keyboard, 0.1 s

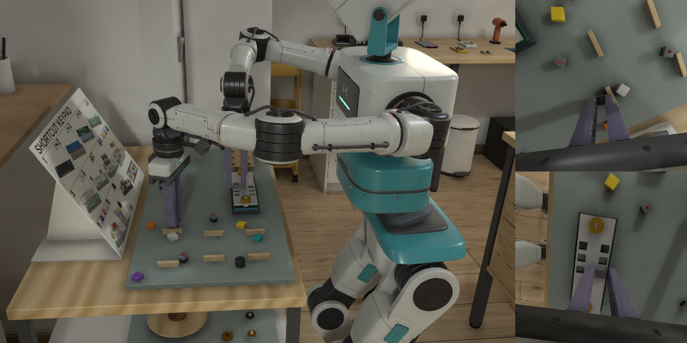R -49 597 1220, 0 100 0, -100 0 -9, 24. L -188 614 1057, 0 100 0, -23 0 -97, 16. Base. Camera 653, 0 42 91, 100 -1 0

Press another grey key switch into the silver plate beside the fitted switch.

L> x6
